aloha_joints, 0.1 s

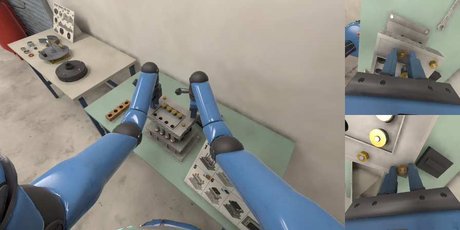R joints -20 48 52 0 -100 108, 656 -6 249, 0 0 -100, 100 4 0, 27. L joints 0 45 58 0 -103 -108, 682 211 252, 0 0 -100, 95 -32 0, 27. Torso joints 845. Base. Camera 105 12 924, 61 10 -79, 17 -99 0
[-0.009, 0.788, 1.011, -0.001, -1.797, -1.889, 0.29, -0.349, 0.838, 0.907, 0.000, -1.746, 1.879, 0.29, 0.845, 0.000, 0.000, 0.000]

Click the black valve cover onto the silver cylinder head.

[-0.009, 0.771, 1.125, -0.004, -1.879, -1.837, 0.43, -0.328, 0.815, 1.013, 0.001, -1.828, 1.836, 0.56, 0.845, 0.000, 0.000, 0.000]
